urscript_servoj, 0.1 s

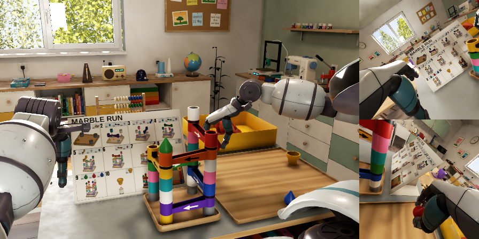R joints 129 43 -85 85 93 -59 -4, 891 -150 130, 1 1 -100, 71 71 1, 29, tips 21 34 153, 33 83 154, 9 83 154. L joints 116 74 -62 101 81 -60 12, 807 445 205, 20 -6 -98, -94 26 -21, 119, tips 22 14 152, 30 -130 154, 6 -130 154. Torso joints 271. Camera -97 578 604, 83 -47 -29, -49 -87 1
servoj([2.2484, 0.7582, -1.4768, 1.4870, 1.6273, -1.0371, -0.0647]) # right
rq_move(194) # right
set_thumb([0.021, 0.034, 0.153]) # right
set_index([0.033, 0.083, 0.154]) # right
set_middle([0.009, 0.083, 0.154]) # right
servoj([2.0215, 1.2853, -1.0857, 1.7548, 1.4104, -1.0397, 0.2107]) # left
rq_move(0) # left
set_thumb([0.022, 0.014, 0.152]) # left
set_index([0.030, -0.130, 0.154]) # left
set_middle([0.006, -0.130, 0.154]) # left
set_torso([0.271])

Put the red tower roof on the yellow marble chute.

servoj([2.3265, 0.7381, -1.4498, 1.4524, 1.6746, -1.1254, -0.0671]) # right
rq_move(226) # right
set_thumb([0.022, 0.047, 0.150]) # right
set_index([0.032, 0.076, 0.152]) # right
set_middle([0.009, 0.076, 0.151]) # right
servoj([2.0243, 1.2853, -1.0841, 1.7546, 1.4117, -1.0425, 0.2103]) # left
set_torso([0.269])
